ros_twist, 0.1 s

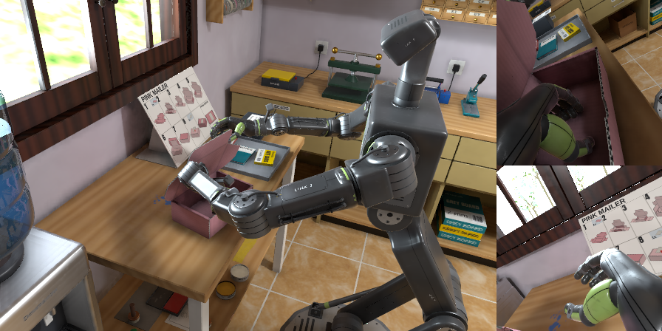R 574 -156 998, 47 82 -34, 88 -40 24, 40, tips 15 19 125, 21 74 125, 4 74 125, -13 75 122, -27 76 109. L 500 29 838, -17 -3 -99, -4 100 -3, 41, tips 16 -20 124, 21 -78 125, 4 -75 124, -12 -78 121, -27 -82 109. Base. Camera 141 1022 1644, 22 -83 -52, -96 -29 5

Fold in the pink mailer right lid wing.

right_twist: {linear: {x: -0.013, y: -0.032, z: 0.002}, angular: {x: -0.01, y: -0.04, z: -0.27}}
right_gripper: {position: 0.040}
right_thumb: {thumb_x: 0.000, thumb_y: 0.000, thumb_z: 0.000}
right_index: {index_x: 0.000, index_y: 0.000, index_z: 0.000}
right_middle: {middle_x: 0.000, middle_y: 0.000, middle_z: 0.000}
right_ring: {ring_x: 0.000, ring_y: 0.000, ring_z: 0.000}
right_little: {little_x: 0.000, little_y: 0.000, little_z: 0.000}
left_twist: {linear: {x: 0.000, y: 0.000, z: 0.000}, angular: {x: 0.00, y: 0.00, z: 0.00}}
left_gripper: {position: 0.048}
left_thumb: {thumb_x: 0.000, thumb_y: 0.000, thumb_z: 0.000}
left_index: {index_x: 0.000, index_y: 0.000, index_z: 0.000}
left_middle: {middle_x: 0.000, middle_y: 0.000, middle_z: 0.000}
left_ring: {ring_x: 0.000, ring_y: 0.000, ring_z: 0.000}
left_little: {little_x: 0.000, little_y: 0.000, little_z: 0.000}
cmd_vel: {linear: {x: 0.000, y: 0.000}, angular: {z: 0.00}}
